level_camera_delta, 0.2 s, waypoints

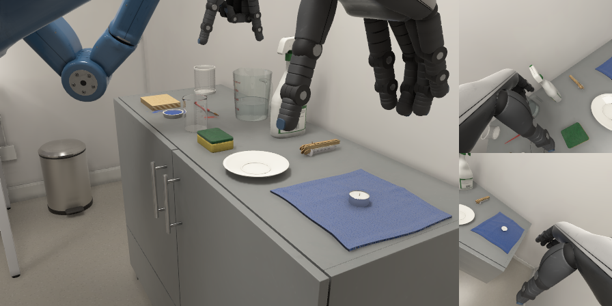R 137 142 502, 0 100 0, 88 0 47, 136, tips 21 -15 175, 30 148 177, 6 149 178, -18 150 173, -40 147 146. L 9 135 1121, 0 100 0, -88 0 -47, 97, tips 21 16 175, 22 -143 178, 9 -62 108, -14 -57 95, -31 -54 89. Camera 412, 0 37 93, 100 0 0

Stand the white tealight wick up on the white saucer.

R500500500i498500500m500485499r500493501l500498501 L500500500500500500501t500500500i500495498m500500498r500500499l501500498
